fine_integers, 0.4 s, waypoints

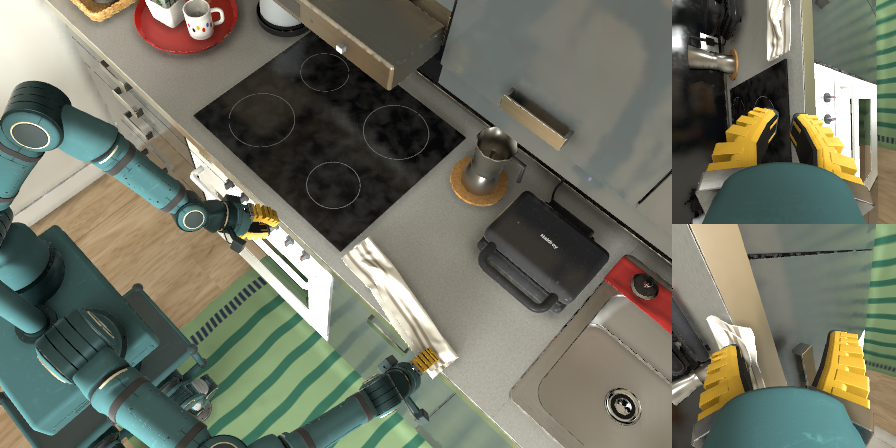R 551 -655 874, 67 -6 -74, -74 7 -67, 75. L 519 -201 1008, 67 -46 -59, -57 19 -80, 16. Camera 170 -710 2226, 34 30 -89, 71 -71 3
55149,-65537,87358,-17173,18829,-7313,7479,51881,-20084,100822,-13562,21270,-11882,1573

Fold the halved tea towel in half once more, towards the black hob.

54731,-65631,87411,-17206,18850,-7275,7293,51897,-20097,100810,-13563,21270,-11877,1400
